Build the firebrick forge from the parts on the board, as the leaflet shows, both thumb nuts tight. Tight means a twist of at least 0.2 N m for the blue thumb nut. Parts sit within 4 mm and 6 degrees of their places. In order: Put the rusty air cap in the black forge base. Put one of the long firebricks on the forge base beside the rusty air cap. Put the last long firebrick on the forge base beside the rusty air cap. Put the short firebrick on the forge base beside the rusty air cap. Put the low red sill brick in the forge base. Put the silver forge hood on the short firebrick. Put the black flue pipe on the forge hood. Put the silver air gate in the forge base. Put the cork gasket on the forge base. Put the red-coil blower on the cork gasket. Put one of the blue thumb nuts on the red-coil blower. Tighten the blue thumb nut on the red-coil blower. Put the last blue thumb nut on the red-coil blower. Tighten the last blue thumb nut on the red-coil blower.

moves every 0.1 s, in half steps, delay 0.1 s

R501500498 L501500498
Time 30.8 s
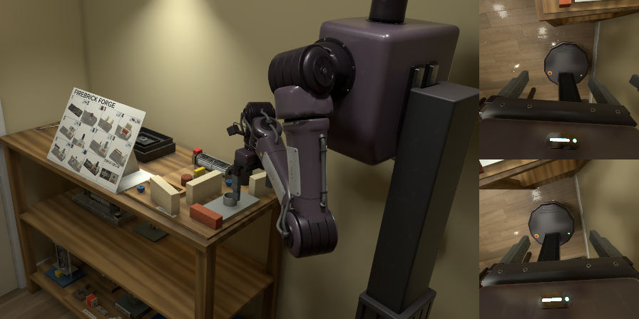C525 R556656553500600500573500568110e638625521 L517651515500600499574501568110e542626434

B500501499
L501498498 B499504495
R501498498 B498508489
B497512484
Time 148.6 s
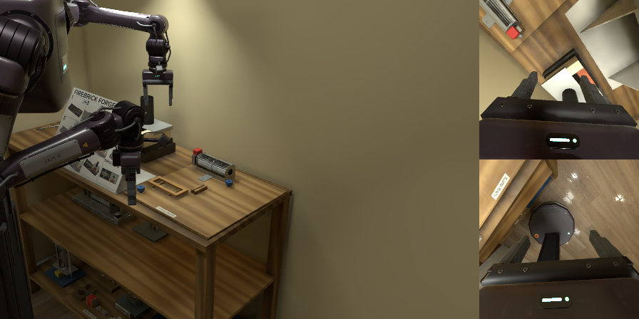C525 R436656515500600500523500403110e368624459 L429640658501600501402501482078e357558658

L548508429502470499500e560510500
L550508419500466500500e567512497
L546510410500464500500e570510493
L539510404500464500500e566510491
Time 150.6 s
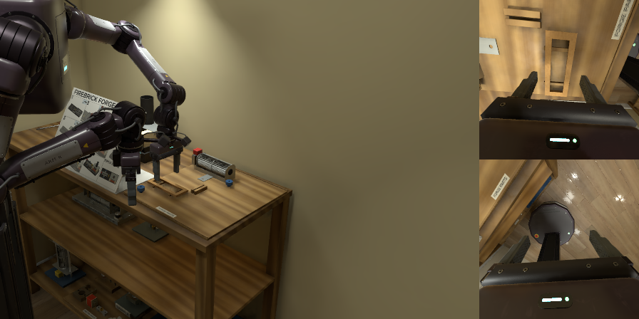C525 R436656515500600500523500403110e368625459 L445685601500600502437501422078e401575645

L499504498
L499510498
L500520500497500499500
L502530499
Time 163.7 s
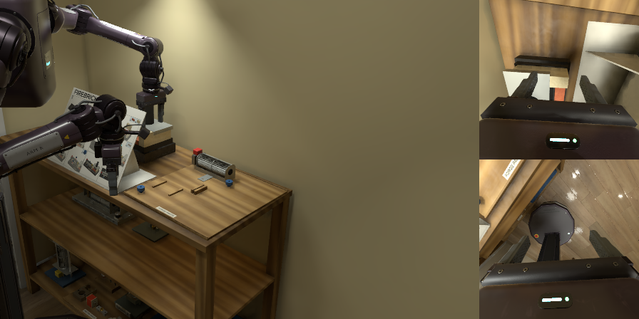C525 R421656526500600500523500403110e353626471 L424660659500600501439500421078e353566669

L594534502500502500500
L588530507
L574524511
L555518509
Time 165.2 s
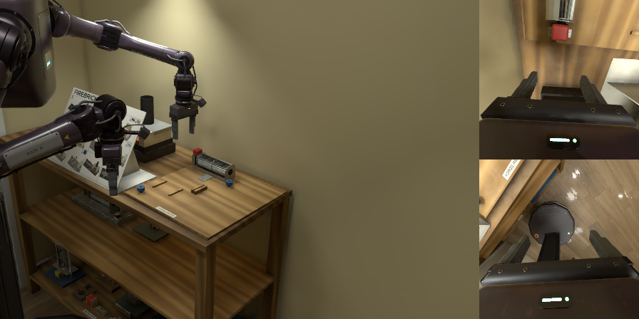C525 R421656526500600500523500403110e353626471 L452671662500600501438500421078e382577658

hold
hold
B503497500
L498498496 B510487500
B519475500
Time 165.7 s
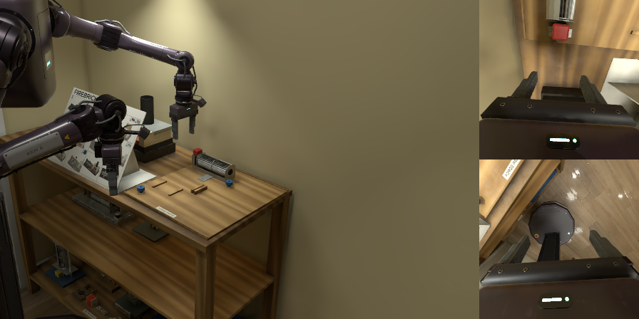C525 R421656526500600500523500403110e354626470 L452671662500600501438500421078e383577658

B525468500
B525470500
B518478500
hold
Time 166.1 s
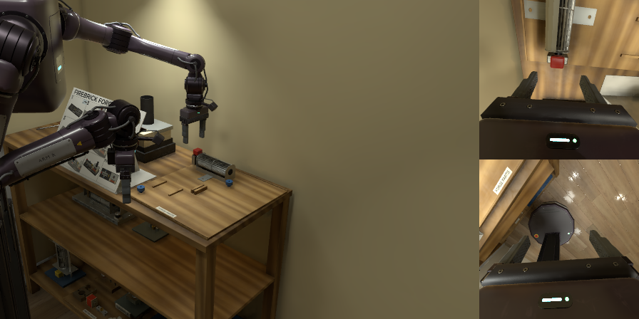C525 R434656515500600500523501403110e365626461 L465671651499600501438500421078e395578648

hold
hold
L491498504499500498500
hold
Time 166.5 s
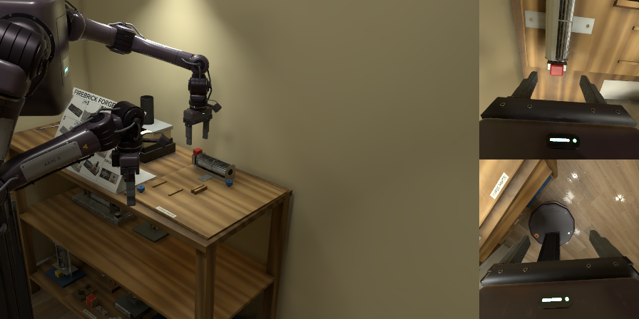C525 R435656515500600500523500403110e368626458 L465670651500600501438501421078e396577647

L515500489
hold
hold
hold
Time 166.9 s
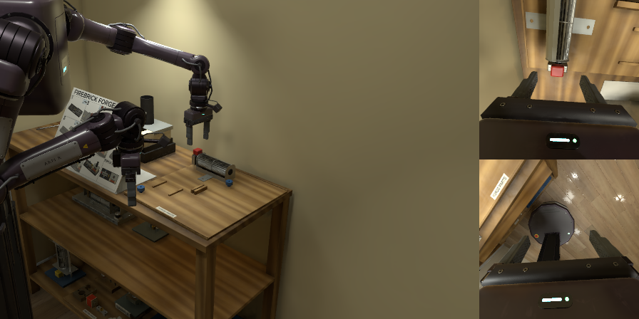C525 R436656514500600500523500403110e368626459 L467671650500600501438501421078e397578646

hold
L507498492
L522502481
L542504467
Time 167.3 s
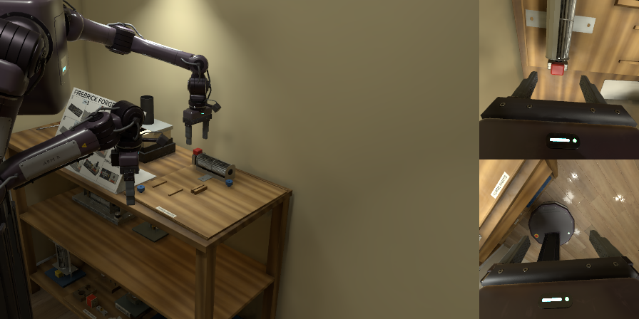C525 R435656515500600500523500403110e368626459 L467671650500600501438501421078e398578646

L554506459
L559510457502502499500
L553516462
L530520475
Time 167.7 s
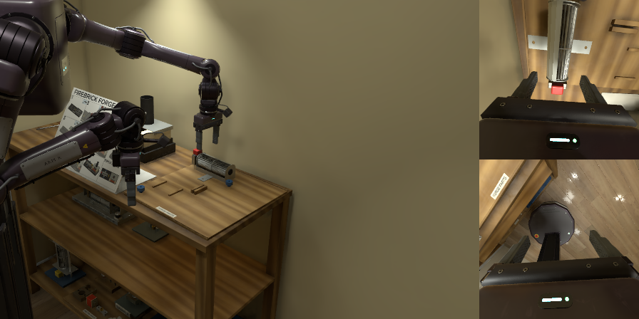C525 R436656515500600500523500403110e368626459 L479673643500600501438501422078e409579638

L508518489
L499510498
L497502499
hold
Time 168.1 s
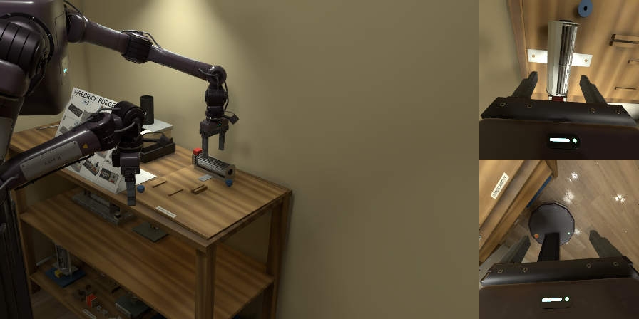C525 R436656515500600500523500403110e368626459 L483677640500600501438501422078e414581633

hold
hold
hold
L498498496
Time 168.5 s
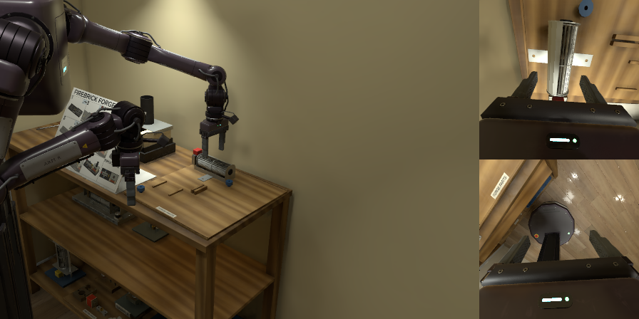C525 R436656515500600500523500403110e368626459 L483677640500600501438501422078e414581632

L497496495
L497496495
hold
hold
L498504496
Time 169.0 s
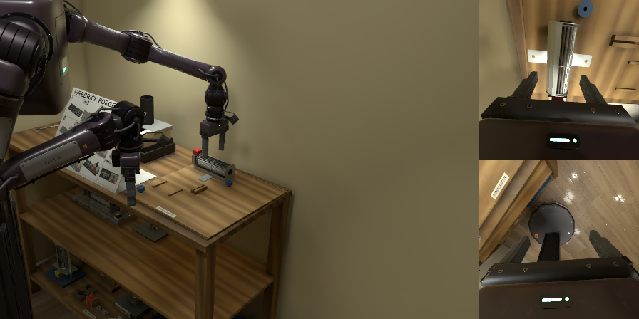C525 R436656515500600500523500403110e368626459 L483677639500600501438501422078e414581632

L498512496
L498524496
L498536496498500501500
L496548495
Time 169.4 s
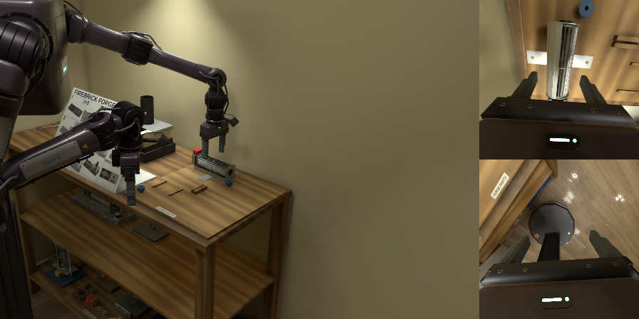C525 R436656515500600500523500403110e368626459 L483680639500600501438501422078e415582631

L498552496
L497550495
L496542495
L496528495
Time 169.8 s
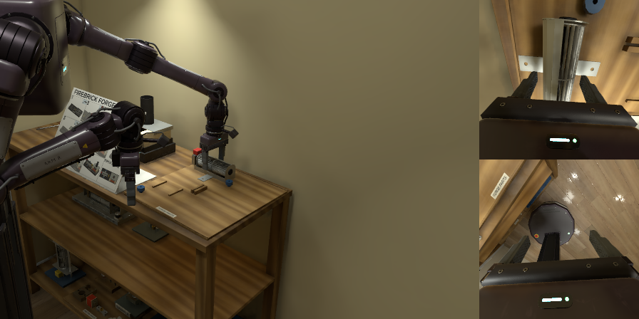C525 R436656515500600500523500403110e368626459 L483692639499600500438500422078e421587620

L496512497
Re503502505 L496502500e505502487
Le502496490
hold
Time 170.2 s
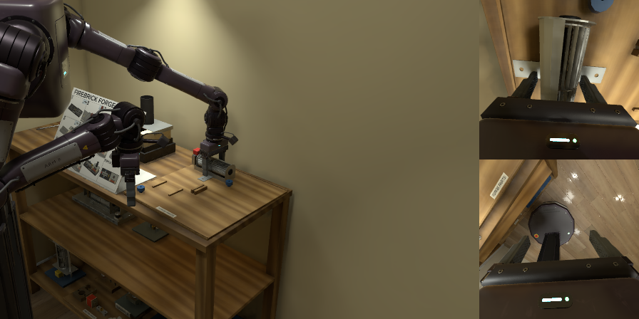C525 R436656514500600500523500403110e368627459 L484696639500600501438501422078e425590611

L489502496500500500460
L495496498500500500460
L494496496500500500460
hold
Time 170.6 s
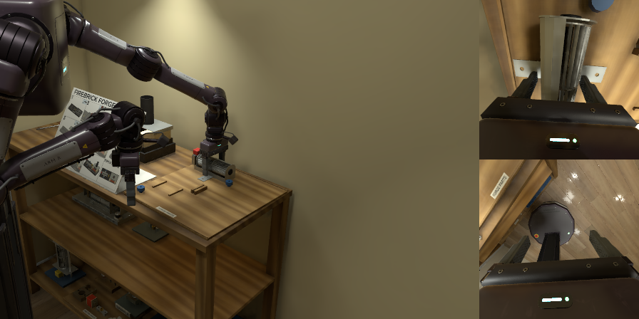C525 R436656515500600500523500403110e368626459 L483697639500600500438500422078e425589611

L493496499502500499460
L493496499502500499460
L490496498500500500490
L485494496500498500490
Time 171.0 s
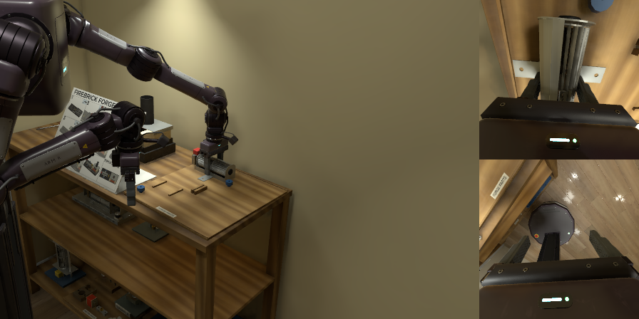C525 R436656515500600500523500403110e368626459 L484697639500600501437500422058e424589611

L484478499500500500490
L482456509
L477438513
L465424519
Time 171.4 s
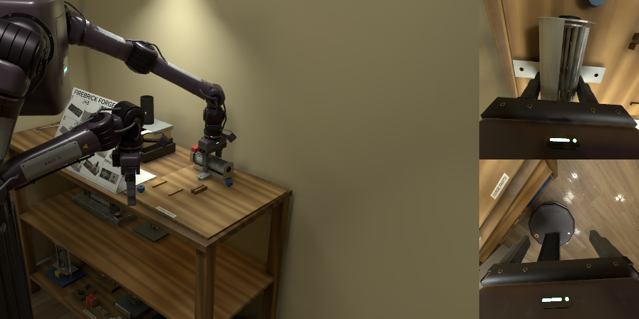C525 R436656515500600500523500403110e368626459 L482694639500600501437500422058e418586625

L457412521
L451408523
L449410524
L448412525500498500500
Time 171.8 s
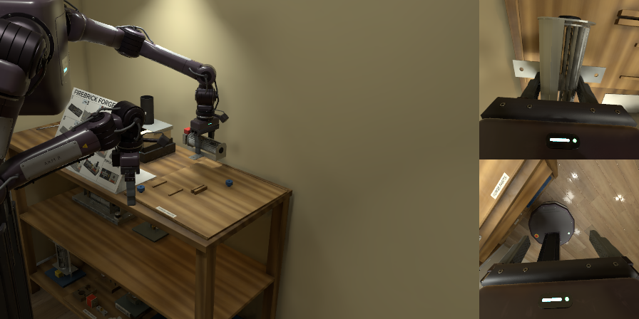C525 R436656515500600500523500403110e368626459 L472676646500600501438501422058e404577643

L449412524
L450412526
L450410526e451446528
L448412525e454436524
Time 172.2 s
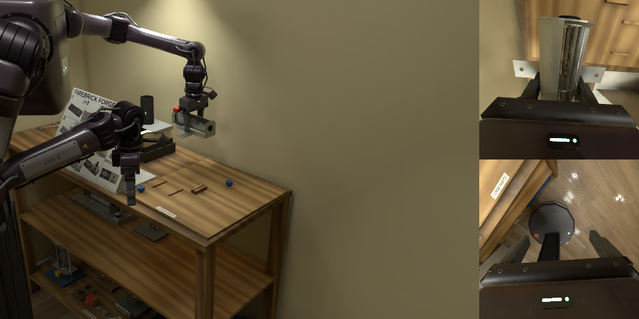C525 R436656515500600500523500403110e368626459 L463659651500600501438501421058e390568652

L449414524e456442519
L453424522e458454513
Re504500505 L461434521e468462506
L474452515e479470503
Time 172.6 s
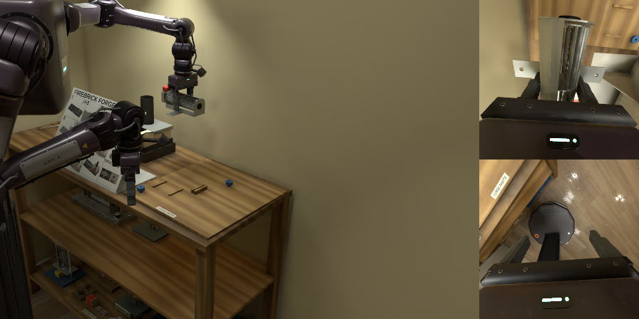C525 R436656515500600500523500403110e368626459 L450639658500600501438501421058e378556657

L486468507e491476500
L491482500e496484500
L496490497e500496500
hold
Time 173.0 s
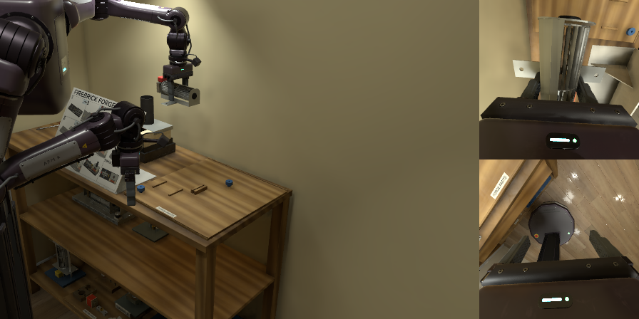C525 R436656515500600500523500403110e368626459 L446633661500600501438501421058e374551657

hold
hold
B497504500
B491511500
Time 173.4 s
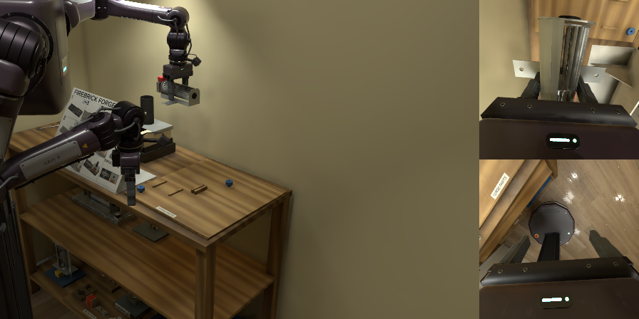C525 R436656515500600500523500403110e368626459 L446632661500600501438501421058e374551657

B482521500
B474530500
B468538500
B464543500
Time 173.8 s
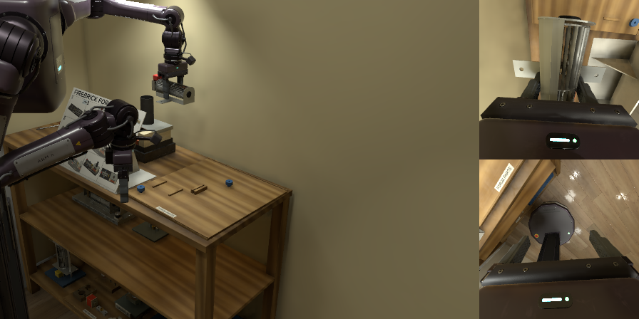C525 R428656520499600501523501403110e359626465 L439632666499600501438501421058e365551664

B461546500
B460547500
B460547500
B462545500
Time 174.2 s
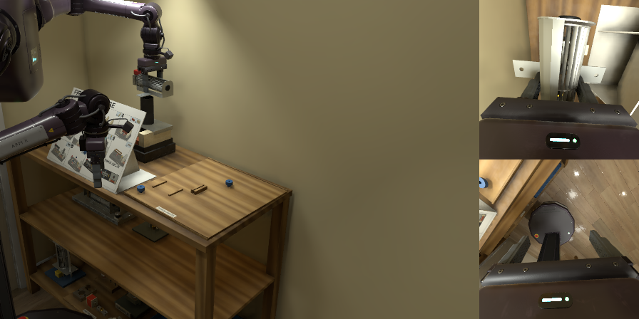C525 R405656537500600500523500403110e338626481 L416633684500600501438501421058e344551680

B466541500
B471534501
B477527501
B485518500
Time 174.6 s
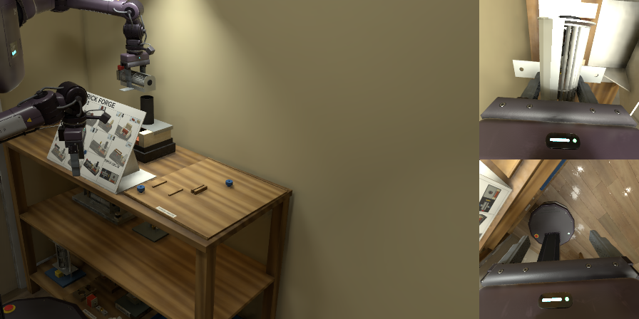C525 R386656552500600500523500403110e319626496 L397633698500600501438501421058e325551694

B493508499
hold
hold
hold
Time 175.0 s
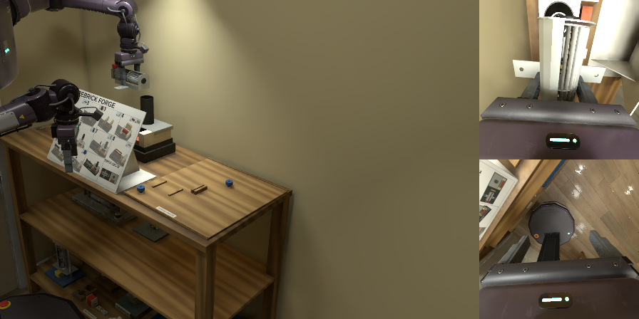C525 R381656555500600500523500403110e313626500 L392633701500600501438501421058e321551698

hold
hold
hold
hold
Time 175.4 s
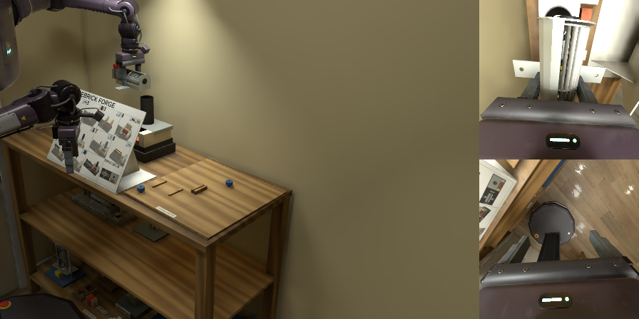C525 R382656555500600500523500403110e314626499 L393633701500600501438501421058e320551697

hold
L493492499
L481492507
L461508521e472496502
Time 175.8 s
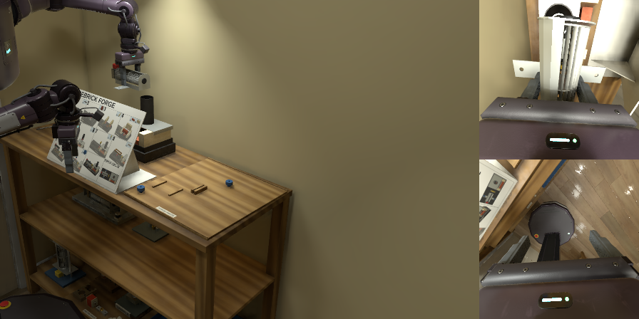C525 R382656555500600500523500403110e314626500 L392632702500600501438501421058e320551698

L444530531e457500503
L433550536500498500500e453516504
L430560540e454522502
L430566540
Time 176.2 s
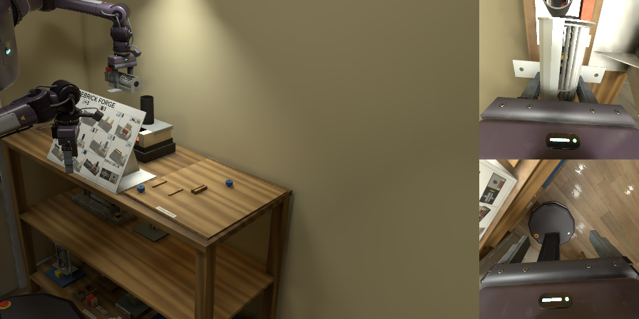C525 R381656555500600500523500403110e314626500 L381639708500600501439500421058e310553698

L431570537
L432572534
L436574533500498500500
L447576529
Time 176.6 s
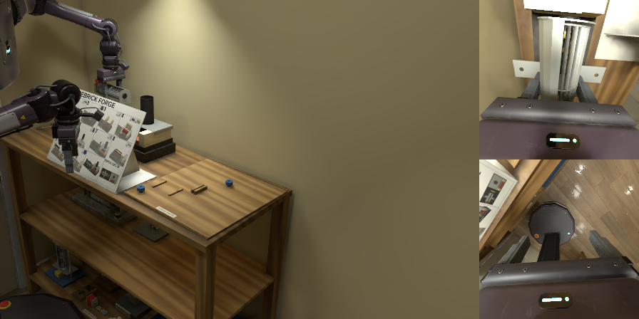C525 R382656555500600500523500403110e314626500 L366656717499600501439500421058e301556698

L457574522
L475562512502500499500
L488546503
L495532498
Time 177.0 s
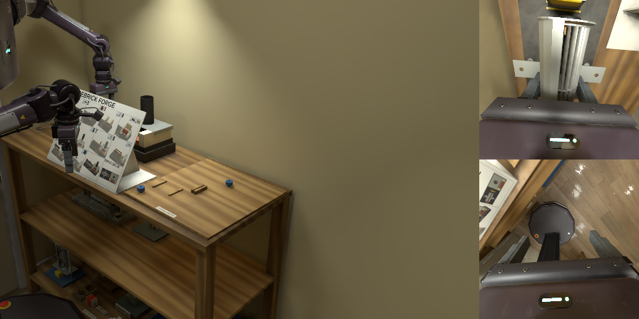C525 R382656555500600500523500403110e314626500 L357673723500600500439500420058e303558698

L498520496
L498510496
L498504496
L496502497
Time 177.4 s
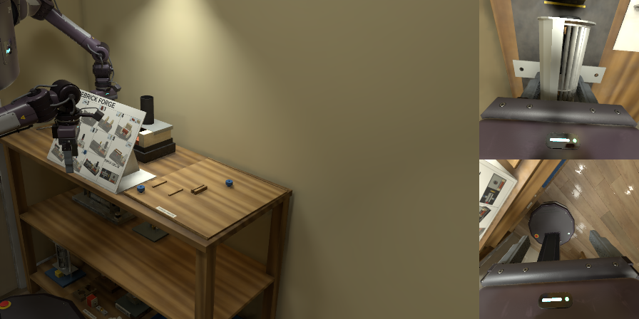C525 R382656555500600500523500403110e314626500 L357680723500600501439501420058e306559698

L499500498
hold
hold
hold
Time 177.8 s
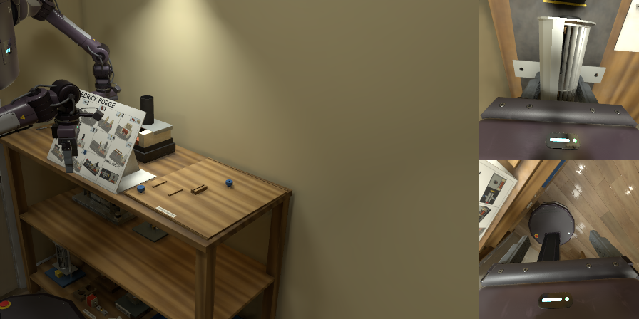C525 R382656555500600500523500403110e314626500 L357681723500600501439500420058e307560698

hold
hold
L497494499
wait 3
E492500
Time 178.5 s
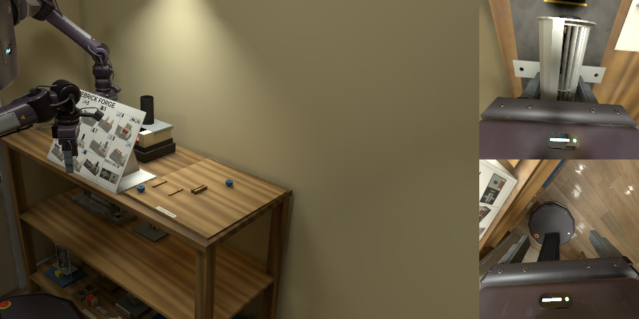C525 R382656555500600500523500403110e314626500 L357681723500600501439500420058e307560698

E468500
E438500
E413500
E407500
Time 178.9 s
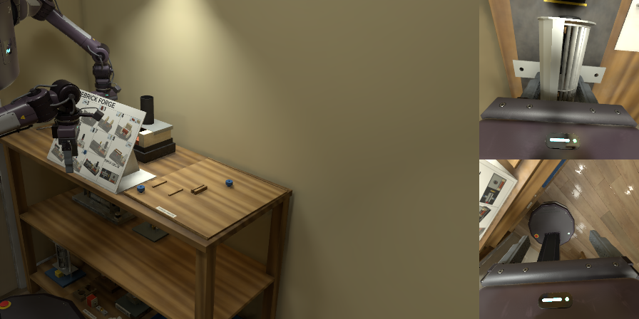C525 R382656555500600500523500403110e314626500 L357681723500600501439500420058e307560698

E423500
E453500
hold
hold
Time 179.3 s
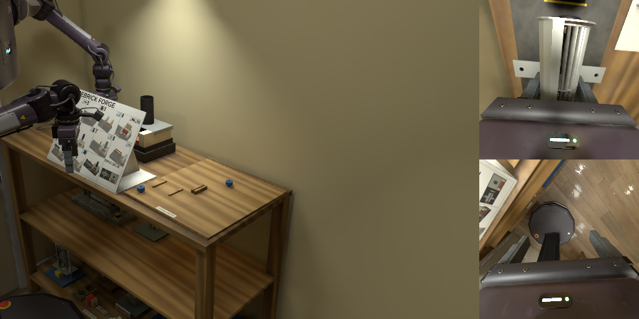C525 R382656555500600500523500403110e314626500 L357681723500600501439500420058e307560698

hold
hold
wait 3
L497498498
L497500498
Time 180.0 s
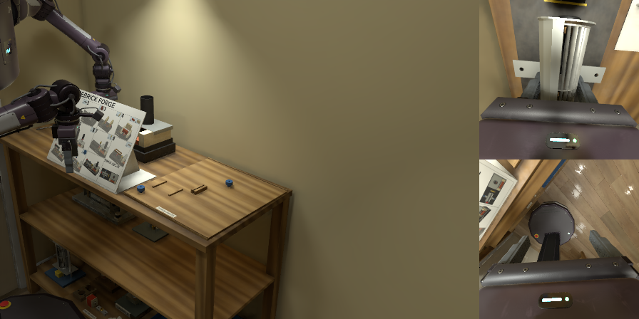C525 R382656555500600500523500403110e314626500 L357681723500600501439501420058e307560698

L498500496
L500500497
L500504497
L500504497
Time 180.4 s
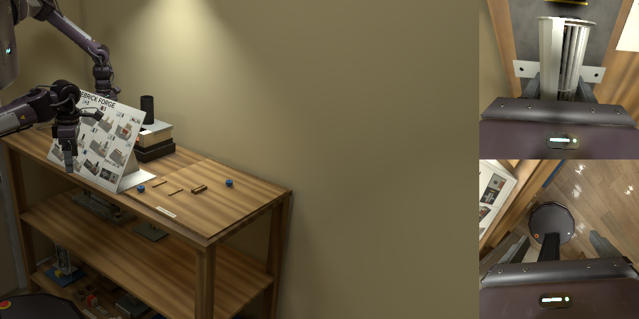C525 R382656555500600500523500403110e314626500 L357682723500600501440501420058e308560698

L500504497
L497504498
L497504498
L500504497
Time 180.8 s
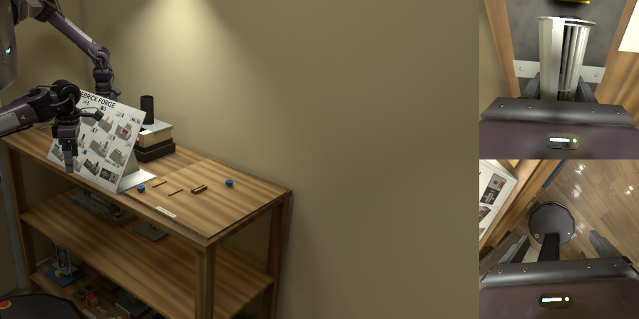C525 R382656555500600500523500403110e314626500 L357684723500600501439500420058e309561698

L500506497
L498504496
L500494497
L497494498
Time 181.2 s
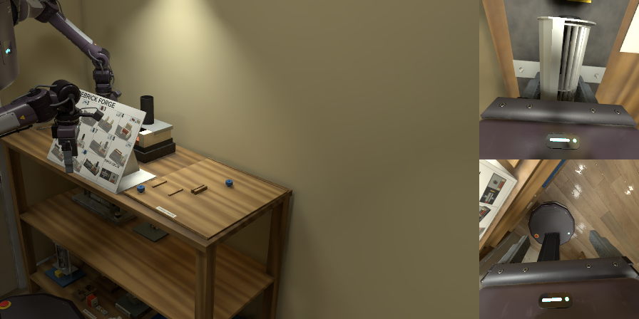C525 R382656555500600500523500403110e314625500 L357686723500600501439500420058e311561698

hold
hold
hold
hold
L500498497500500500515
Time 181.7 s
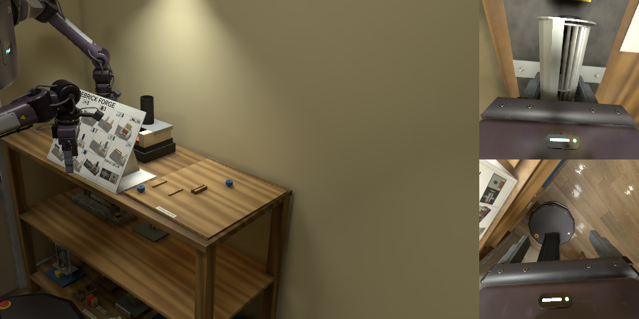C525 R382656555500600500523500403110e314626500 L357686723500600501439500420058e310561698

L500498497500500500514
hold
hold
hold
